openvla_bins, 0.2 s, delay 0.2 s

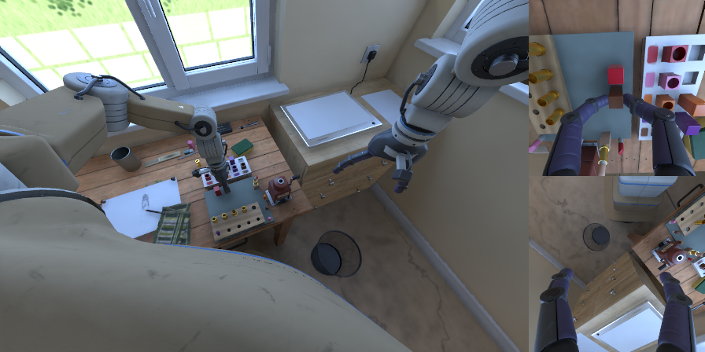R 255 7 436, 0 54 84, -93 -31 20, 126, tips 0 -74 146, 0 74 147. L -156 39 705, -1 54 84, -37 -79 50, 15, tips 0 15 146, 0 -17 146. Base. Camera 669, 0 -54 -84

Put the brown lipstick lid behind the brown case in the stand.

128 128 128 128 128 128 255 128 128 128 128 128 128 128 120 116 128 128 128 2 128 128 128 128 128 128 128 128 128
